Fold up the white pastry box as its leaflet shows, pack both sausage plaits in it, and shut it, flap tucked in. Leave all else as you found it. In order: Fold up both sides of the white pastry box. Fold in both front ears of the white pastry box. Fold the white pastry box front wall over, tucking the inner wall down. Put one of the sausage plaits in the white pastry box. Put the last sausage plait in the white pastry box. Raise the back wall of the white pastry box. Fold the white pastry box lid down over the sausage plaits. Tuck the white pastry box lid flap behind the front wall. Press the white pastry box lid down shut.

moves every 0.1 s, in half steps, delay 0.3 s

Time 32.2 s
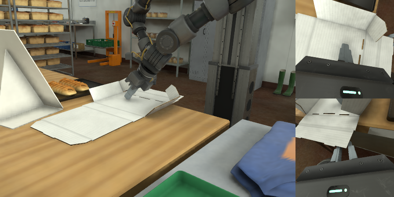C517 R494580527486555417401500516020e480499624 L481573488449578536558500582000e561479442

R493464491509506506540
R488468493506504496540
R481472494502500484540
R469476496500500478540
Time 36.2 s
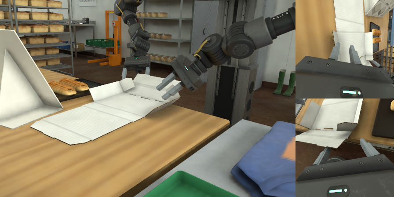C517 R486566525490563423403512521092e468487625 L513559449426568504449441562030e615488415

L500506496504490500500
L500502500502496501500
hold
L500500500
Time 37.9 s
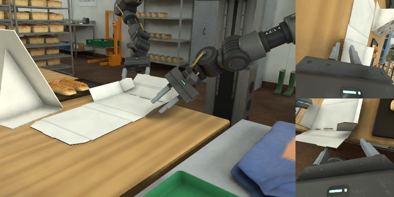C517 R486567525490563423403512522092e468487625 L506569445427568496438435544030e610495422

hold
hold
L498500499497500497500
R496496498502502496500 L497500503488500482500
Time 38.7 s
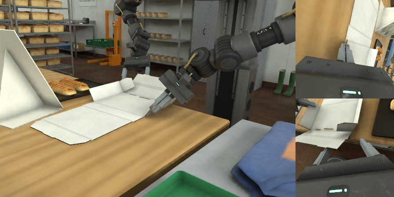C517 R486566525491564423403513523092e467487625 L504570446432573492433443548002e607495423

R480488490502500486506 L497496503480500470500
R479484478500494485500 L499498502488502482500
R476480469498486484510 L500500500
R478482463499484482500
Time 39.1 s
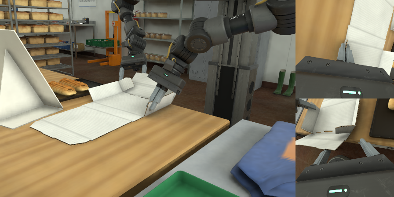C517 R482564524496565424405522524092e463483624 L502569447456586476421475556002e587491428

R479484461499488482500 L502500501498502499500
R478486459496494483500
R478490459495498485500
R487494473
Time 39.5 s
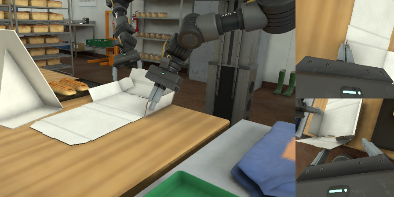C517 R478561517511564424407533515102e457479619 L502569447458587474420478556002e585491429

R494498489499500497500
R501500498
hold
hold
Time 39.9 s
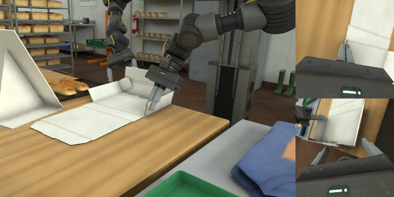C517 R475560511516562423409540513103e455479615 L502569447458587474420479556002e585491429

R508498490496500494500 L499500502494502493500
R516496483495498487500 L497500503490502487500
R519494480495496485500 L497500503487502484500
R516494481495496485495 L497500503488502482500
R519494480493498484500 L497500503488502482500
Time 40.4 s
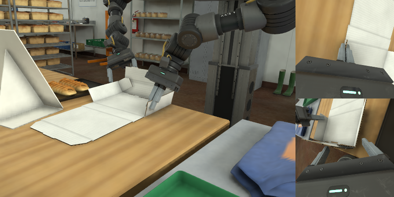C517 R476559511517561422410541513103e455480615 L502569447460587473420481556002e584491430

R517494479495500485500 L497500503489502485500
R508498480503514488500 L498500504493502491500
R497500481512530492494 L499500502
R493500484517538494500
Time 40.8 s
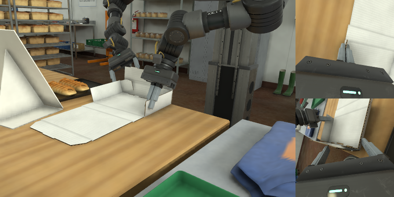C517 R480558507526555421415552508098e455482613 L502569447470589465418495558002e576491437

R492500484520540498495
R491508485523538503500
R491514485524536510496
R490518487527530513500
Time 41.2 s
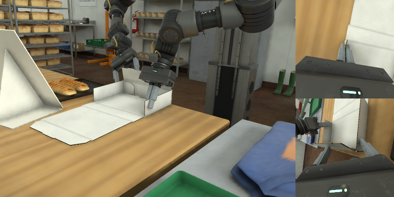C517 R480558503516559421421556526092e457485612 L501569447474589463419500558002e573491439

R494522489532524511500e500530448
R499526493538512507500
R502528496542500502500
R502528501543494496500
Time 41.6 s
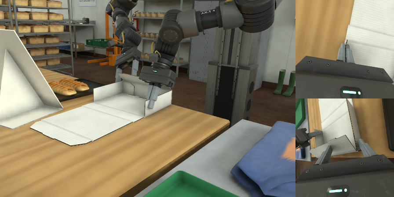C517 R478560501494572431428545553083e459491607 L502569447474589462418500558002e573491439

R498522504542494493500
R498512506530498495500
hold
R498508506
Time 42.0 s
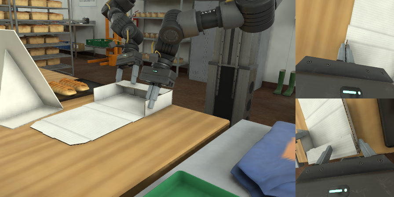C517 R478564500490587452429528565083e455493592 L502569447474589463419500558002e573491439

hold
hold
hold
R503508510511514494504
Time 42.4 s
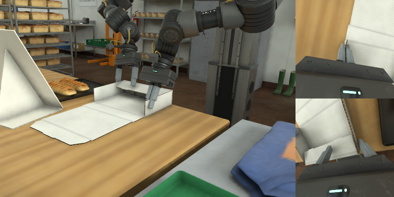C517 R478565500493593463429522567084e453492583 L502569447473589463419500558002e573491439

R507508516519528484509
R508506518525536482500
R510506517525536482510e492492441
R513506516525536482500e483478441
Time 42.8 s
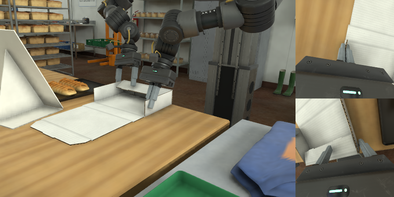C517 R478565501494593465432522570083e453492582 L501569448473589463419500558002e573491439

R514506514524538479488e477468445
R516506509516544476500e478470463
R519506501511552474476e487484488
R519508501507558473500
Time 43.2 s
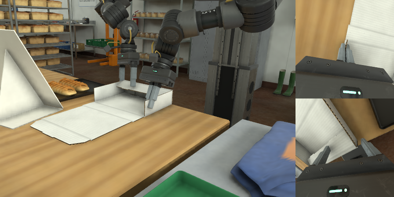C517 R481565504502598482458517589097e450488568 L501569448473589463419500559002e573491439

R519510501505558472484
R517508494503560477500
R513510495504560484484
R509508489502562494500
